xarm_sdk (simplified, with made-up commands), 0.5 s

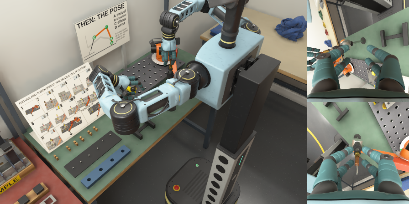R 323 42 1198, 0 -1 -100, 80 -60 0, 18, tips 19 -17 131, 19 17 131, -19 17 131, -19 -17 131. L 334 250 1130, -31 -67 -67, 23 63 -74, 38, tips 18 27 131, 19 -27 131, -19 -27 131, -19 27 131. Base. Camera -360 886 1987, 48 -52 -70, -74 -68 -1
right.set_servo_cartesian([323.5, 41.7, 1197.6, 179.7, 0.3, 52.8])
right.set_gripper_position(138)
right.move_thumb(18.7, -17.3, 131.2)
right.move_index(18.6, 17.0, 131.4)
right.move_middle(-18.6, 16.9, 131.1)
right.move_ring(-18.6, -17.4, 131.1)
left.set_servo_cartesian([333.8, 250.1, 1129.9, -132.1, -2.3, 157.1])
left.set_gripper_position(292)
left.move_thumb(18.4, 27.4, 130.6)
left.move_index(18.6, -27.2, 130.7)
left.move_middle(-18.6, -27.1, 131.1)
left.move_ring(-18.6, 26.7, 131.2)
base.move(0.0, 0.0, 0.0)

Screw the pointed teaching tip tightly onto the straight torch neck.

right.set_servo_cartesian([302.0, 41.6, 1197.8, 179.9, 0.3, 127.4])
right.move_index(18.6, 17.2, 131.4)
right.move_middle(-18.6, 17.6, 131.1)
right.move_ring(-18.6, -16.6, 130.8)
left.set_servo_cartesian([334.0, 249.9, 1129.8, -132.1, -2.4, 157.1])
left.set_gripper_position(293)
left.move_thumb(18.4, 27.3, 130.6)
left.move_index(18.6, -27.5, 130.7)
left.move_middle(-18.6, -27.0, 131.1)
left.move_ring(-18.6, 26.2, 131.2)
